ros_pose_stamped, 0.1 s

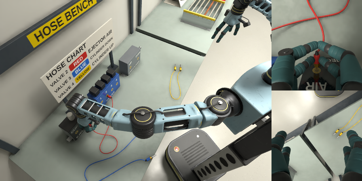R 404 -177 315, 0 0 -100, 0 100 0, 112, tips 19 -66 131, 19 66 131, -19 66 131, -19 -66 131. L 373 676 69, -9 -6 -99, -51 86 -1, 0, tips 19 7 127, 19 -4 125, -19 -11 129, -19 12 129. Base. Camera -44 647 913, 49 -28 -82, -48 -87 1
right_pose: {position: {x: 0.4041, y: -0.1766, z: 0.3151}, orientation: {x: 0.000, y: -1.000, z: 0.000, w: 0.001}}
right_gripper: {position: 0.1117}
right_thumb: {thumb_x: 0.0186, thumb_y: -0.0658, thumb_z: 0.1312}
right_index: {index_x: 0.0186, index_y: 0.0657, index_z: 0.1312}
right_middle: {middle_x: -0.0186, middle_y: 0.0657, middle_z: 0.1312}
right_ring: {ring_x: -0.0186, ring_y: -0.0657, ring_z: 0.1312}
left_pose: {position: {x: 0.3731, y: 0.6761, z: 0.0689}, orientation: {x: 0.264, y: -0.963, z: 0.018, w: 0.053}}
left_gripper: {position: 0.0000}
left_thumb: {thumb_x: 0.0186, thumb_y: 0.0069, thumb_z: 0.1269}
left_index: {index_x: 0.0186, index_y: -0.0037, index_z: 0.1254}
left_middle: {middle_x: -0.0186, middle_y: -0.0109, middle_z: 0.1290}
left_ring: {ring_x: -0.0186, ring_y: 0.0116, ring_z: 0.1289}
base: {forward: 0.0000, left: 0.0000, turn_left: 0.000}

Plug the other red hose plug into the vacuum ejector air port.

right_pose: {position: {x: 0.4044, y: -0.1766, z: 0.3150}, orientation: {x: 0.000, y: -1.000, z: 0.000, w: 0.001}}
left_pose: {position: {x: 0.3738, y: 0.6764, z: 0.0687}, orientation: {x: 0.264, y: -0.963, z: 0.018, w: 0.048}}
left_thumb: {thumb_x: 0.0186, thumb_y: 0.0099, thumb_z: 0.1289}
left_index: {index_x: 0.0186, index_y: -0.0067, index_z: 0.1274}
left_middle: {middle_x: -0.0186, middle_y: -0.0059, middle_z: 0.1270}
left_ring: {ring_x: -0.0186, ring_y: 0.0066, ring_z: 0.1269}
